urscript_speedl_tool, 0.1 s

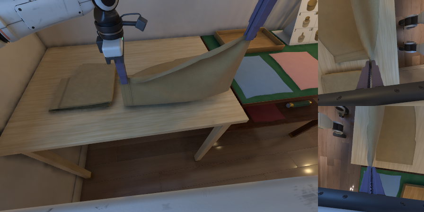R 288 234 444, 0 100 -1, -14 1 99, 3. L -128 366 381, 0 100 -1, 15 -1 -99, 5. Base. Head -6 54. Camera 1312, 0 81 58, 100 0 0

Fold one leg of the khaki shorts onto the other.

speedl(in_tool([-0.003, 0.068, 0.009, 0.00, 0.00, 0.00]), a=5) # right
rq_move(244) # right
speedl(in_tool([0.002, -0.031, 0.004, 0.00, 0.00, 0.00]), a=5) # left
rq_move(255) # left
set_base([0.000, 0.000, 0.00])
set_head([0.00, 0.00])
